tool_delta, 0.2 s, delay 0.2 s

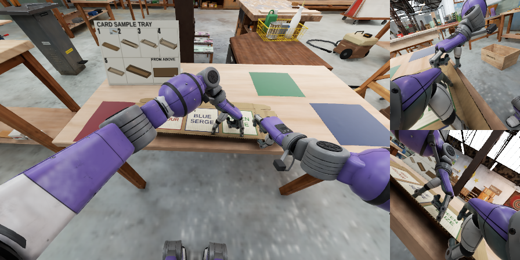R 235 403 302, -10 90 43, -20 -44 88, 30, tips 16 16 108, 16 77 107, 6 44 74, -10 40 66. L 134 420 316, -4 94 -33, -99 0 13, 70, tips 15 12 122, 14 -102 124, 6 -44 75, -10 -40 66. Base. Camera 1274, 0 78 62, 100 0 0

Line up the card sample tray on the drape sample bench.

R496514496500500500485t498505496i500500500m500500500r500500500 L501502513497501501485t499496501i503511503m500500501r500500500 B500500500
